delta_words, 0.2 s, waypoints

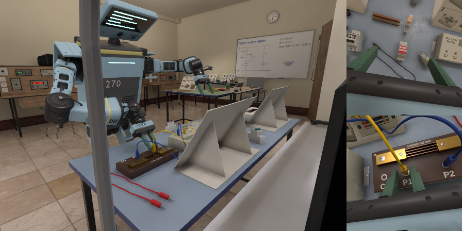R -99 336 788, 51 70 -49, -70 0 -72, 26. L 224 146 1219, 36 87 -34, -69 0 -72, 110. Base. Camera 390, 0 24 97, 100 1 0

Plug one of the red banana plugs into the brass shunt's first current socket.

R left 10 up 13 away 8 tipaway 0 L right 0 B500500500
